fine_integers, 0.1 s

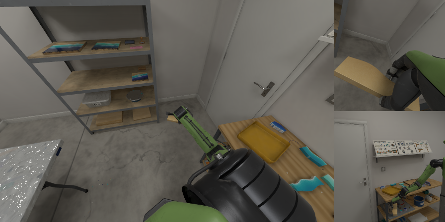R 500 -436 947, 1 -2 -100, 56 -83 2, 33, tips 16 22 124, 24 70 125, 7 70 125, -11 43 55. Base. Head -34 46. Camera 117 -46 1604, 57 -39 -72, -56 -83 0
50043,-43650,94661,29858,9185,41,3289,1583,2191,12401,2384,6988,12536,705,6974,12531,-1072,4325,5542,0,0,0,-5996,8006

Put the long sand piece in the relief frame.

49997,-43755,94741,29851,9174,64,1826,1835,4962,11513,2222,5552,12134,560,5622,12098,-1075,4327,5535,-114,-1,59,-5994,8005
